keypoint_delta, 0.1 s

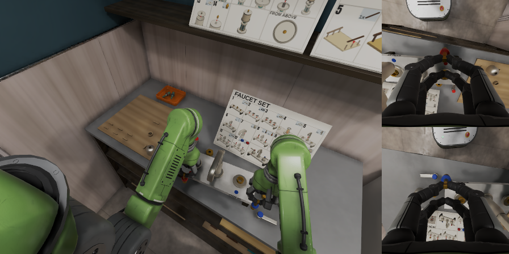R 228 617 232, 0 100 -1, -93 1 37, 2, tips 18 -8 148, 18 10 147, -18 4 145, -18 -6 145. L -19 617 331, -1 100 -1, -92 0 38, 2, tips 18 7 146, 18 -11 146, -18 -6 145, -18 4 145. Base. Head 20 49. Camera 1606, 0 75 66, 100 0 0

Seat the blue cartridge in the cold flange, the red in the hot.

R493498557495500505503500502t500518491i499472484m500478487r500521488 L522498553506500500497500503t500484491i500524487m500522488r500478487 B500500500
